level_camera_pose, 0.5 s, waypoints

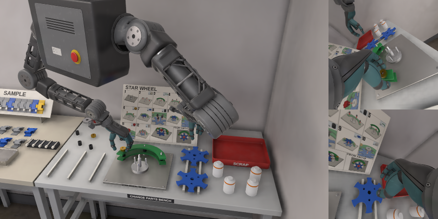R 146 730 1104, 0 100 0, 60 0 80, 40, tips 15 19 125, 24 74 125, 6 74 125, -10 40 66. L -205 793 1084, 0 100 -1, -100 0 9, 42, tips 15 -16 124, 23 -74 125, 6 -74 125, -10 -40 66. Base. Camera 860, 0 48 88, 100 0 0
R537682526500600500560500580040t500500500i500500500m500500500r500500500 L449698521500600499400500509042t500500500i500500500m500500500r500500500 B500500500

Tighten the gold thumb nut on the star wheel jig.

Rm500501500 L449698521500600499400500509032t500492500i500505500m500499500
